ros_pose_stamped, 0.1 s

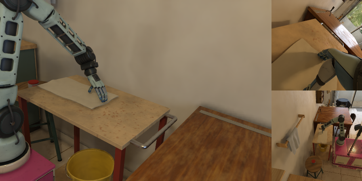R 698 -185 817, 1 12 -99, 0 -99 -12, 81, tips 12 -16 100, 18 95 100, 3 95 102, -10 96 99, -24 93 82. Camera -100 -902 1304, 79 48 -38, 55 -83 10
pose: {position: {x: 0.6976, y: -0.1851, z: 0.8175}, orientation: {x: -0.998, y: -0.002, z: -0.003, w: 0.059}}
gripper: {position: 0.0806}
thumb: {thumb_x: 0.0122, thumb_y: -0.0161, thumb_z: 0.1002}
index: {index_x: 0.0182, index_y: 0.0948, index_z: 0.1005}
middle: {middle_x: 0.0030, middle_y: 0.0954, middle_z: 0.1018}
ring: {ring_x: -0.0105, ring_y: 0.0958, ring_z: 0.0990}
little: {little_x: -0.0241, little_y: 0.0935, little_z: 0.0819}

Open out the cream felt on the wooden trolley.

pose: {position: {x: 0.6975, y: -0.1951, z: 0.8155}, orientation: {x: -0.998, y: -0.002, z: -0.003, w: 0.062}}
index: {index_x: 0.0185, index_y: 0.0944, index_z: 0.1012}
middle: {middle_x: 0.0032, middle_y: 0.0979, middle_z: 0.1018}
ring: {ring_x: -0.0104, ring_y: 0.0952, ring_z: 0.0994}
little: {little_x: -0.0236, little_y: 0.0930, little_z: 0.0823}
